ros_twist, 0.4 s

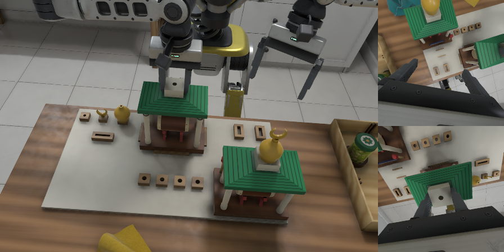R 381 -106 212, 0 0 -100, 0 -100 0, 45. L 395 129 257, 30 -17 -94, -50 -87 0, 110. Base. Camera 925 -79 701, -65 2 -76, -4 100 6

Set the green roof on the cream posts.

right_twist: {linear: {x: -0.001, y: 0.000, z: -0.009}, angular: {x: 0.00, y: 0.00, z: 0.00}}
right_gripper: {position: 0.020}
left_twist: {linear: {x: 0.000, y: 0.000, z: 0.000}, angular: {x: 0.00, y: 0.00, z: 0.00}}
left_gripper: {position: 0.110}
cmd_vel: {linear: {x: 0.000, y: 0.000}, angular: {z: 0.000}}
